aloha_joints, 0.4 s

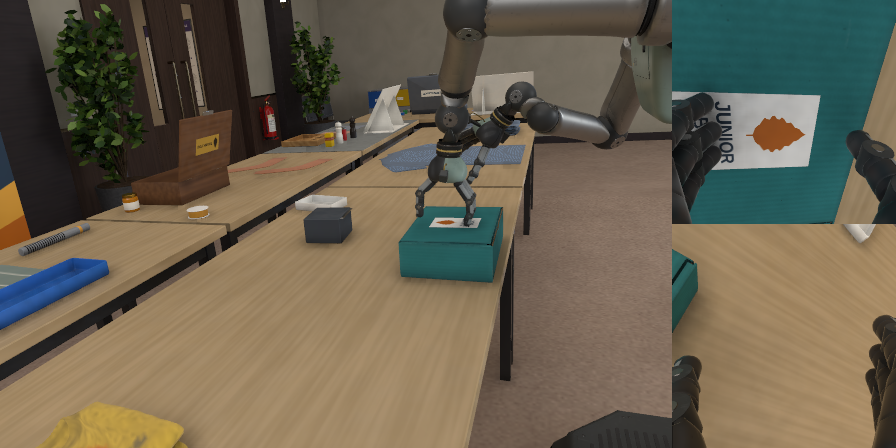R joints 9 39 -37 133 67 -91 37, 519 -277 188, 66 -12 -74, 38 -79 47, 126, tips 0 -76 145, 23 74 147, 0 74 147, -23 74 147. L joints 99 4 -119 90 -61 3 -5, 529 -11 112, 11 -1 -99, 99 -1 11, 97, tips 0 59 145, 23 -60 146, 0 -56 146, -23 -58 146. Torso joints 775. Base. Camera 297 1179 480, 38 -88 -30, -92 -37 -9
[1.730, 0.072, -2.082, 1.570, -1.056, 0.044, -0.081, 0.77, 0.000, 0.059, 0.145, 0.023, -0.060, 0.146, 0.000, -0.056, 0.146, -0.023, -0.058, 0.146, 0.156, 0.672, -0.647, 2.327, 1.176, -1.585, 0.639, 1.00, 0.000, -0.076, 0.145, 0.023, 0.074, 0.147, 0.000, 0.074, 0.147, -0.023, 0.074, 0.147, 0.775, 0.000, 0.000, 0.000]

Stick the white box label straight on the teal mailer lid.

[1.729, 0.070, -2.086, 1.557, -1.052, 0.041, -0.090, 0.79, 0.000, 0.058, 0.145, 0.023, -0.056, 0.147, 0.000, -0.058, 0.147, -0.023, -0.058, 0.147, 0.156, 0.672, -0.647, 2.327, 1.176, -1.586, 0.639, 1.00, 0.000, -0.075, 0.145, 0.023, 0.074, 0.147, 0.000, 0.074, 0.147, -0.023, 0.074, 0.147, 0.775, 0.000, 0.000, 0.000]
